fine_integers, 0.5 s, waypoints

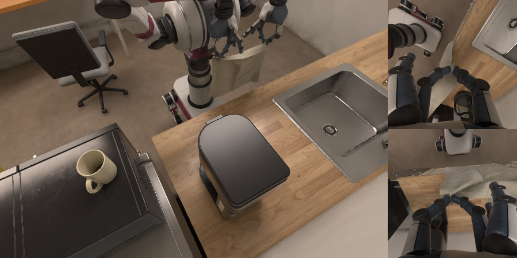R 370 -82 1228, 0 0 -100, 1 100 0, 0, tips 0 -12 144, 23 78 145, 0 5 146, -23 78 145. L 370 139 1203, 0 0 -100, 92 39 0, 0, tips 0 8 145, 23 -78 145, 0 -9 147, -23 -89 140. Camera 886 -437 1723, -47 20 -86, 46 88 -5
36996,-8239,122847,-154,-31383,-44,0,0,-1175,14444,2303,7797,14530,0,473,14615,-2303,7764,14515,36975,13943,120320,-17354,-26159,-39,0,0,803,14503,2303,-7786,14534,0,-885,14661,-2303,-8868,14025

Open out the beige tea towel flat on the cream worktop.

39184,-7616,114680,-148,-31382,-43,0,0,364,13687,2303,7853,14499,0,-1898,13266,-2303,7737,14527,38783,15189,112478,-17397,-26162,-3,0,0,-891,13692,2303,-7771,14543,0,1633,13359,-2303,-8940,14009
